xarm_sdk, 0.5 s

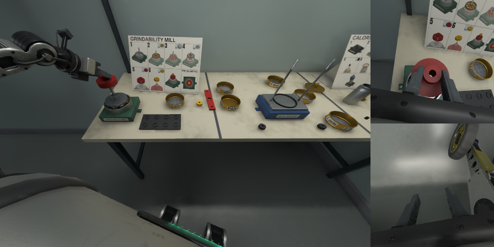R 94 -327 488, 18 10 -98, -50 87 0, 50. L 464 510 1010, 71 8 -70, 12 -99 1, 33. Base. Camera 114 26 1272, 61 21 -76, 33 -94 0
right.set_servo_cartesian([93.9, -327.4, 487.8, 180.0, 12.0, -150.0])
right.set_gripper_position(387)
left.set_servo_cartesian([464.1, 509.9, 1010.4, 179.4, -45.5, 7.1])
left.set_gripper_position(258)
base.move(0.0, 0.0, 0.0)

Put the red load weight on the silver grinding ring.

right.set_servo_cartesian([93.9, -327.6, 487.6, 180.0, 12.0, -150.0])
left.set_servo_cartesian([462.7, 508.9, 981.4, 179.5, -45.8, 7.1])
left.set_gripper_position(181)
base.move(-0.1, 0.0, 0.0)
